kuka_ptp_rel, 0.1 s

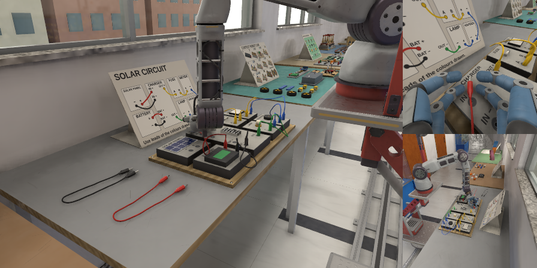R joints -34 69 111 -96 64 -90, 703 84 69, 59 -68 -44, -76 -65 0, 22, tips 18 -20 130, 18 18 128, -18 18 146, -18 -18 147. Torso joints 561. Base. Camera 132 953 451, 50 -78 -37, -84 -54 -1

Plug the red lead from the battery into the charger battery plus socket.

PTP_REL {A1 0.01, A2 0.00, A3 -0.04, A4 0.02, A5 -0.01, A6 -0.05}
